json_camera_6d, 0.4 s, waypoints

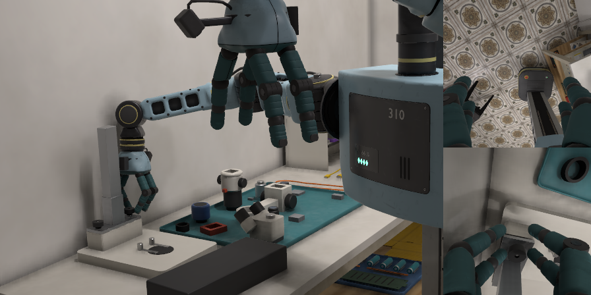R -212 141 1727, 0 100 7, 94 2 -34, 26, tips 18 -21 131, 19 22 131, -19 22 131, -19 -22 131. L 42 -26 782, 5 98 21, -47 -16 87, 112, tips 19 66 131, 19 -66 131, -19 -66 131, -19 66 131. Base. Camera 567, -5 -98 -20
{"right": {"position": [-0.212, 0.141, 1.727], "rotation": [0.345, -0.070, 0.936, 0.939, 0.023, -0.344], "gripper": 0.026, "thumb": [0.018, -0.021, 0.131], "index": [0.019, 0.022, 0.131], "middle": [-0.019, 0.022, 0.131], "ring": [-0.019, -0.022, 0.131]}, "left": {"position": [0.042, -0.026, 0.782], "rotation": [-0.882, 0.141, -0.449, -0.467, -0.158, 0.870], "gripper": 0.112, "thumb": [0.019, 0.066, 0.131], "index": [0.019, -0.066, 0.131], "middle": [-0.019, -0.066, 0.131], "ring": [-0.019, 0.066, 0.131]}, "base": [0.000, 0.000, 0.000]}

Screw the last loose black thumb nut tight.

{"right": {"position": [-0.207, 0.141, 1.725], "rotation": [0.632, -0.051, 0.773, 0.774, 0.093, -0.626], "gripper": 0.009, "thumb": [0.018, -0.011, 0.129], "index": [0.019, 0.009, 0.128], "middle": [-0.019, 0.009, 0.128], "ring": [-0.019, -0.010, 0.128]}, "left": {"position": [0.042, -0.026, 0.782], "rotation": [-0.882, 0.142, -0.449, -0.467, -0.158, 0.870], "gripper": 0.112, "thumb": [0.019, 0.066, 0.131], "index": [0.019, -0.066, 0.131], "middle": [-0.019, -0.066, 0.131], "ring": [-0.019, 0.066, 0.131]}, "base": [0.000, 0.000, 0.000]}
